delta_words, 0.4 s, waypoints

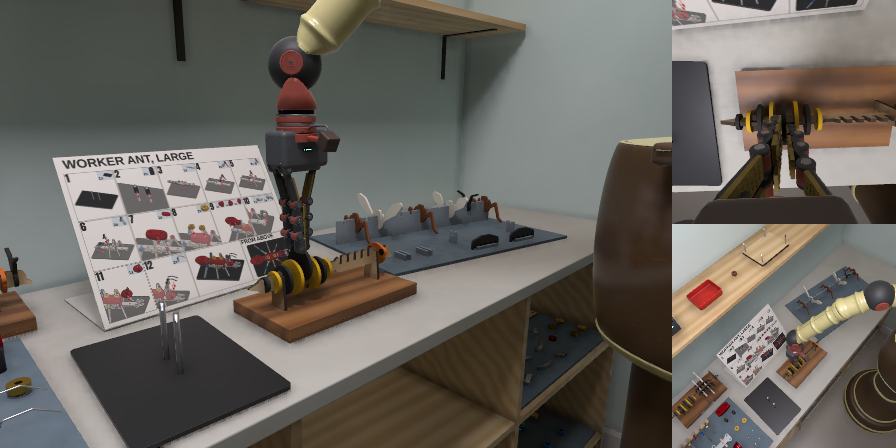R -62 207 780, 0 100 0, 73 -1 68, 5. Base. Camera 338, 0 23 97, 100 0 0

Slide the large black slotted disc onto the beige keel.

R left 1 down 9 close 5 B500500500
